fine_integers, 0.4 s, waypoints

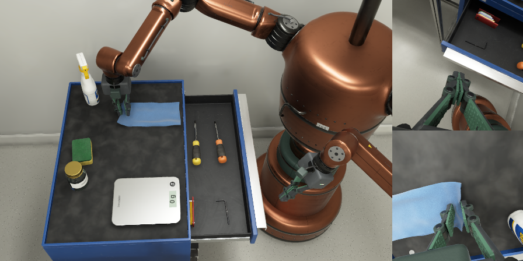R 614 -551 122, -3 3 -100, 69 -72 -4, 17. L 515 116 163, 36 -24 -90, -57 -82 0, 0. Camera 1183 295 1369, -45 -38 -81, -67 74 2
61363,-55139,12161,-28781,-11533,220,1745,51494,11596,16342,28095,-8712,6390,0

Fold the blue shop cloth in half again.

60850,-54780,11589,-28770,-11525,288,688,51573,11538,16343,28097,-8718,6385,7
